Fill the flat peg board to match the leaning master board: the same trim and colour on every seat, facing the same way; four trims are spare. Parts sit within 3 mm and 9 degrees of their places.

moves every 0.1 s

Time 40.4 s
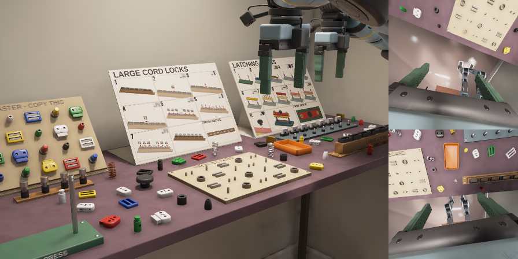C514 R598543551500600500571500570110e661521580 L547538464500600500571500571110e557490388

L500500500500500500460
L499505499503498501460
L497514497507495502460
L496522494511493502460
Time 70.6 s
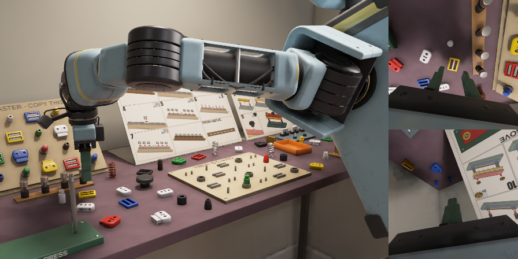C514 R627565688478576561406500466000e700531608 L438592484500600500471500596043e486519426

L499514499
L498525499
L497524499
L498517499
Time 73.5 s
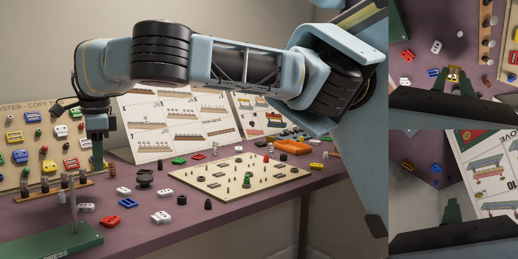C514 R627565688478576561406500466000e700531608 L447585479500600500472500596029e489517416

L529498466e518517458
L530498464
L532498463
L533498464
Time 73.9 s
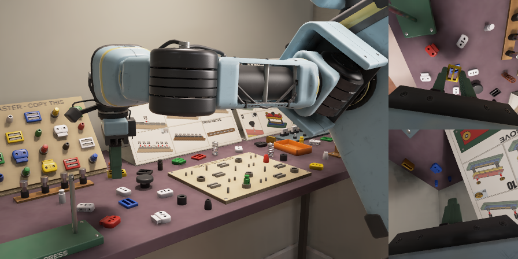C514 R627565688478576561406500466000e700531608 L460584464499600501472499596029e499526397

L533498464
L533497463
L532497463
L532496464
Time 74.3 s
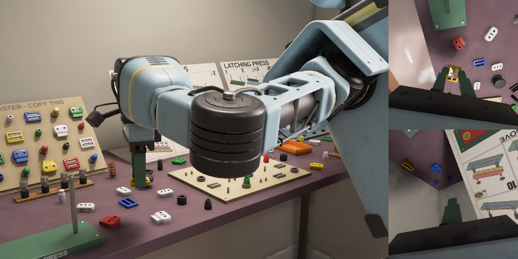C514 R627565688478576561406500466000e700531608 L475583448499600501471499596029e514541383

L532495464e537532481
L529495465e538519481
L523496471e532506484
L517497479e524501489
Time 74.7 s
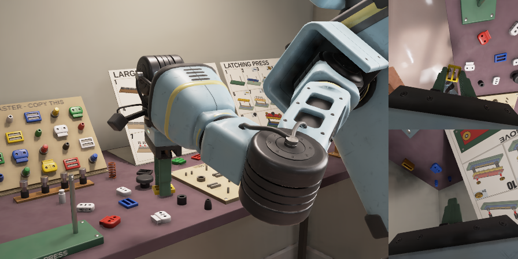C514 R627565688478576561406500466000e700531608 L487581435499600501471499596029e531551375

L509498489e512500495
Le503498498
hold
hold
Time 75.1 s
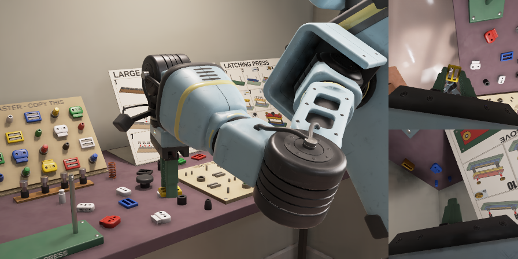C514 R627565688478576561406500466000e700531608 L490580431500600500472500596029e534550373

R502502492497503499540 L503501507500498500500e497493500
R503505482493506498540 L507502517500497500500e492485500
R506508471490508498538 L511502529500496500500
R508511462488510497500 L513503538500495500500
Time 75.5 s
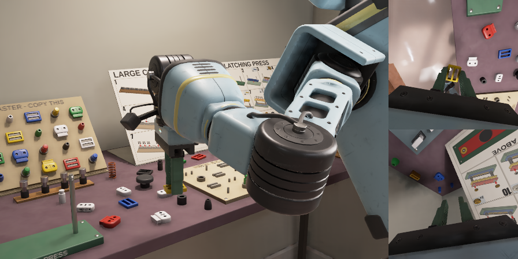C514 R629567680484582555404500473033e701532608 L493581439500600500468500595029e530546374

R508513456487511497500 L515503544500494500500
R507516453487511498500 L516504547501494499500
R507517451487511498500 L517504548501494499500
R507517451486510498500e506505494 L517503547501494500500e476486517
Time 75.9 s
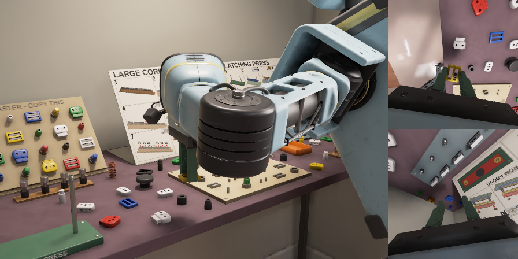C514 R632572663494590543401499488042e704531605 L498582456500600499460501592029e512537384

R509516452486510499500 L516503548501494500500
R510515451487511500500 L517504555500493500500e453455554
R510518451486511500500 L517504552499494500500e459471557
R508517450486511501500 L518504549501495499500
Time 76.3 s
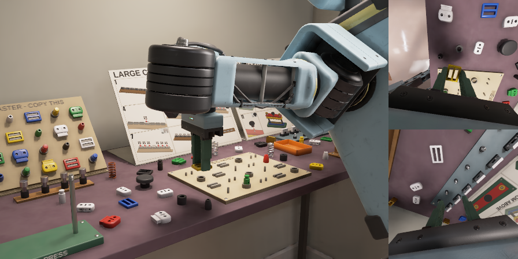C514 R636579641501597525400500504042e708534601 L505584477500600499452501588029e495523404

R506516450486511502500 L517503549502494500500
R504518454487510502500 L518503550501494500500
R502519468490508502500 L517505550501494500500e485488564
R502519481492506502500 L515508547501495500500e490496559
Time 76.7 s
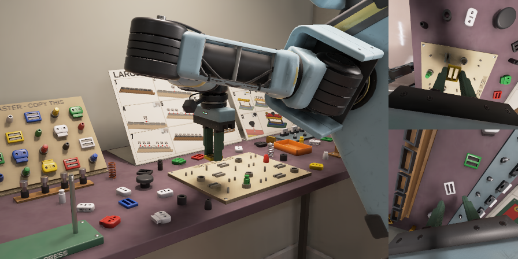C514 R639588620501600504402500521042e712533596 L514586501500600499443500582029e485514432

R501513491 L512514535501496499500
R500506498 L508518522501496499500
R500502500 L503517510
L500513502
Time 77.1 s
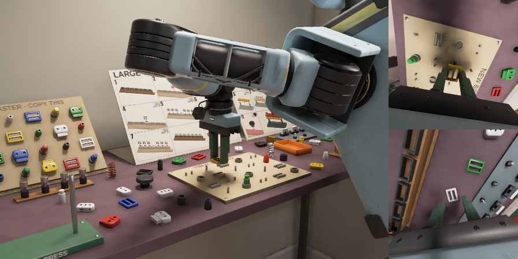C514 R639592618500600501403500523042e713533595 L517593512501600500439500579029e483516446

L500508500
R500500500 L500504500
L500502500
hold
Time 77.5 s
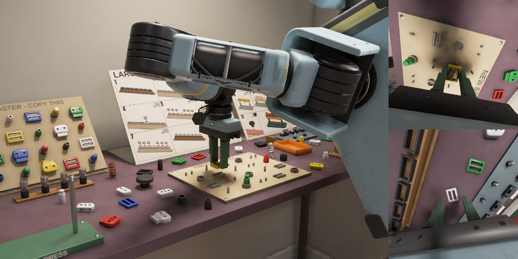C514 R639592618500600501403500523042e713533595 L517595512501600500439500579029e483517447

hold
R501514500 L500506499
R503526501500501500500 L500512498
R502524502e500502501 L499512499
